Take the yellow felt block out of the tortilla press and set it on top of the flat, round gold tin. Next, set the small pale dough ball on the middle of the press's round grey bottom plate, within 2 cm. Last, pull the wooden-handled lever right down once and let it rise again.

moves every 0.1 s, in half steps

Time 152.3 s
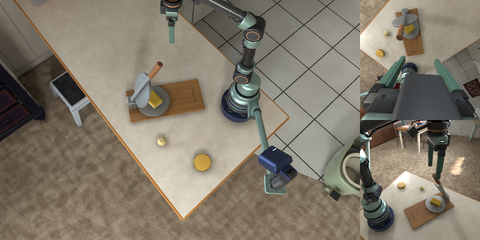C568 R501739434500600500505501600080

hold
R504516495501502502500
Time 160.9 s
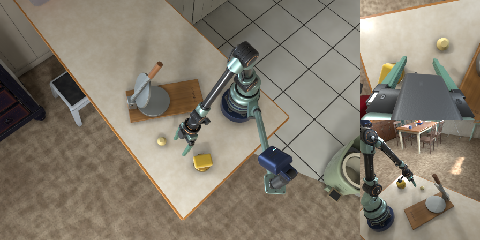C568 R508831353474594480456507590072

R401520561508496509496
R420516553507496507500
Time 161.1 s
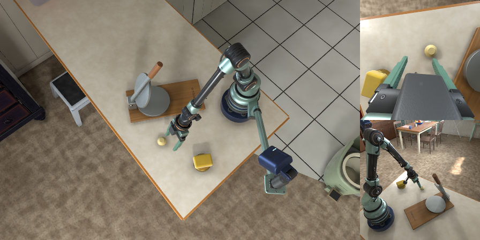C568 R499833359472594482455503589068

R440512540506496506500
R463508524
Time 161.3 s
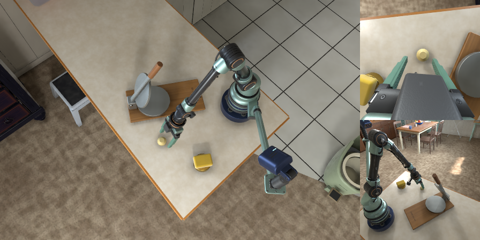C568 R495834361471594483454501589068

hold
hold
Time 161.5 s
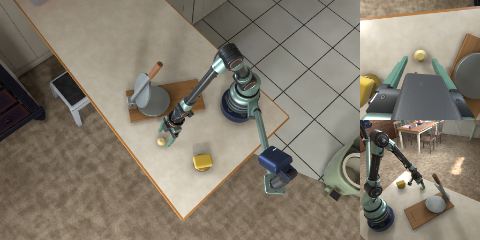C568 R493834363470594484454501589068

hold
R499500503
hold
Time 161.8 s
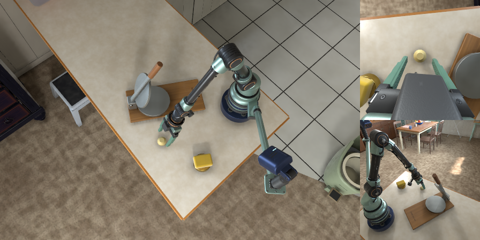C568 R493834363470594484454501589068

R497510499
R492526496
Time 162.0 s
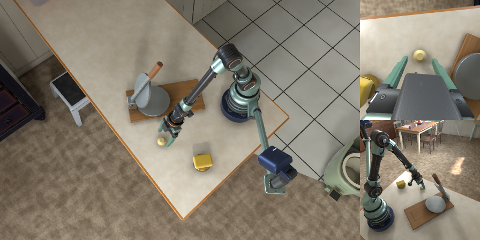C568 R493836363470594484454500589068

R488538493
R488542493
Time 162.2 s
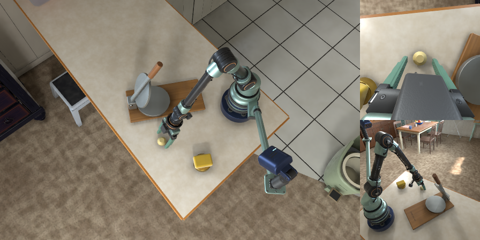C568 R492839362470594484454501589068

R489534495
R493520497
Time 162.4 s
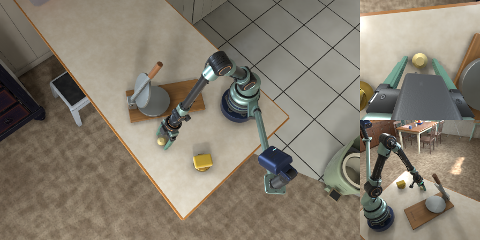C568 R490844362470594484454500589068

R497510499
hold
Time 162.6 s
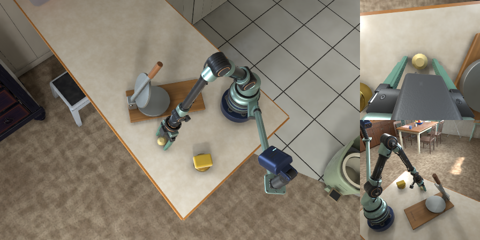C568 R490844362470594484454500589068

hold
R500500500500500500468
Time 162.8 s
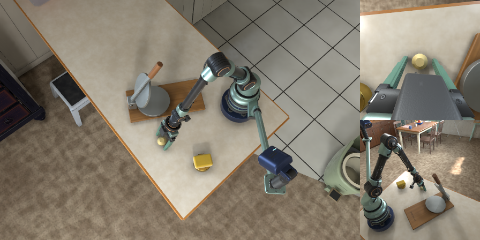C568 R490844362470594484454500589068

hold
hold
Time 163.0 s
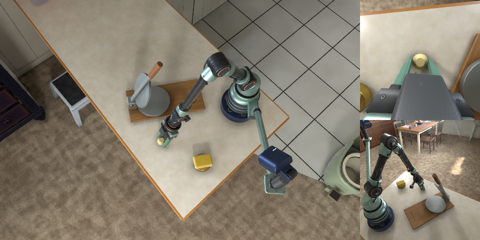C568 R490844362470594484454500589041

hold
R500500500500500500492
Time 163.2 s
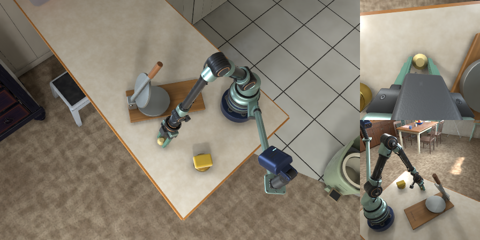C568 R490844362470594484454500589040

hold
hold
R500500500500500500504
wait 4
R501472502
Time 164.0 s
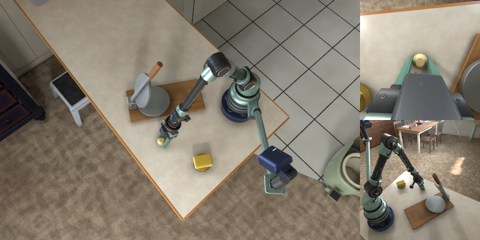C568 R490844362470594484454500589040

R501446509500502500500
R494436538500510500500
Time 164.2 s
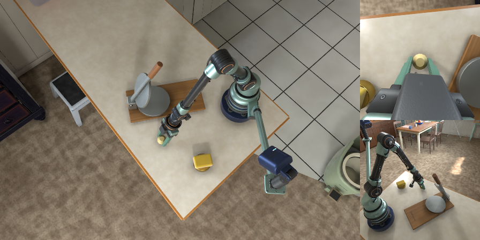C568 R490840362470594484454500589040

R488442568500520500500
R486464591500526500500
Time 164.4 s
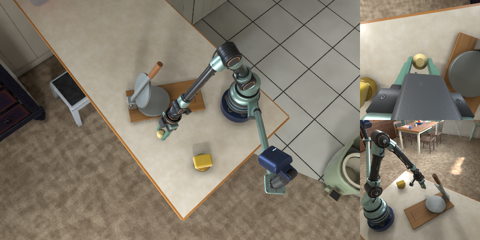C568 R489832369469594486460501592040

R484490607500530500500
R480502614500532500500
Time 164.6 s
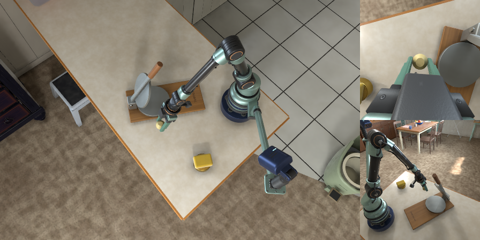C568 R488831379468594489470501595040

R479504620500532500500
R480500621500532500500
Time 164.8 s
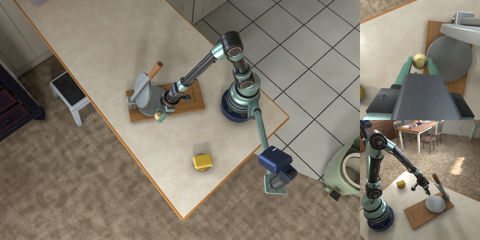C568 R486831391467594493482501598040

R483500619500532500500
R491502602500526500500
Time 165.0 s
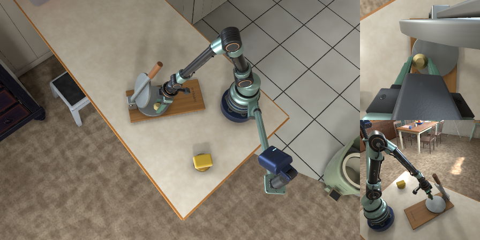C568 R485831402466594497493501600040

R494504578502520499500
R498502547
